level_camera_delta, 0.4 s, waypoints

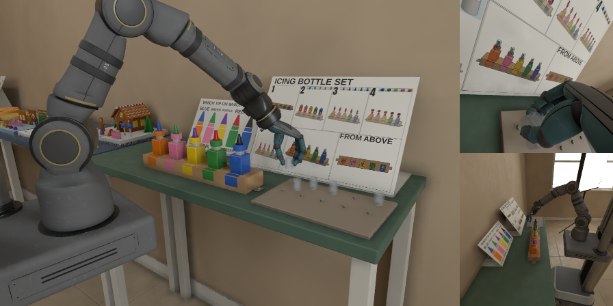R 141 261 812, 0 100 0, 100 0 5, 14, tips 13 26 104, 20 52 105, 6 53 105. Base. Camera 329, -1 28 96, 100 4 0

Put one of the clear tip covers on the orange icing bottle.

R422431545500500500486t501515495i499492497m499492497 B500500500
